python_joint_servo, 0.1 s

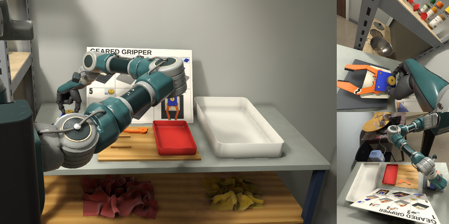R joints 123 65 -127 94 118 -49 -27, 563 -279 84, 0 -1 -100, 72 70 -1, 18, tips 15 24 124, 15 71 126, 7 44 70, -10 41 61, -22 40 56. Torso joints 581. Base. Camera -683 12 656, 80 -45 -41, -46 -89 7
arm.servo_j([2.155, 1.138, -2.224, 1.647, 2.065, -0.852, -0.476])
arm.gripper.move(0.018)
arm.move_thumb(0.015, 0.024, 0.124)
arm.move_index(0.015, 0.071, 0.126)
arm.move_middle(0.007, 0.044, 0.070)
arm.move_ring(-0.010, 0.041, 0.061)
arm.move_little(-0.022, 0.040, 0.056)
torso.move(0.581)
base.move(0.000, 0.000, 0.000)

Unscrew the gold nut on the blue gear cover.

arm.servo_j([2.271, 1.142, -2.340, 1.791, 1.711, -0.765, 0.141])
arm.move_index(0.015, 0.070, 0.125)
arm.move_middle(0.007, 0.043, 0.072)
arm.move_ring(-0.010, 0.041, 0.063)
arm.move_little(-0.021, 0.039, 0.057)
